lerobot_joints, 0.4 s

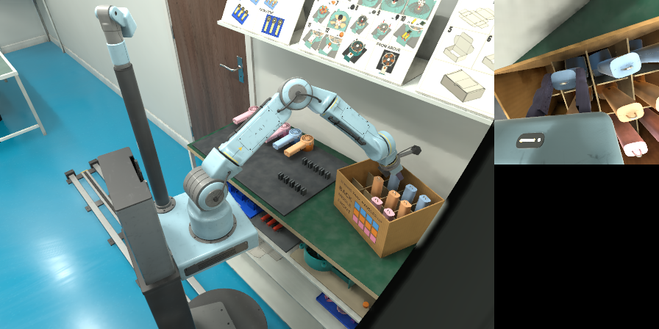R joints -6 52 -39 89 68 34 105, 713 -189 169, 54 -11 -84, -17 -99 2, 35. Torso joints 587. Base. Camera -178 -881 1085, 32 71 -63, 89 -46 -7
{"j1.pos": -6.2, "j2.pos": 52.4, "j3.pos": -38.8, "j4.pos": 88.9, "j5.pos": 68.0, "j6.pos": 34.5, "j7.pos": 105.1, "grip.pos": 49, "t1.pos": 587.4, "forward.pos": 0.0, "left.pos": 0.0, "turn_left.pos": 0.0}

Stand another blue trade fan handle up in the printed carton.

{"j1.pos": -8.4, "j2.pos": 52.9, "j3.pos": -40.8, "j4.pos": 89.9, "j5.pos": 68.4, "j6.pos": 33.1, "j7.pos": 110.1, "grip.pos": 0, "t1.pos": 587.4, "forward.pos": 0.0, "left.pos": 0.0, "turn_left.pos": 0.0}
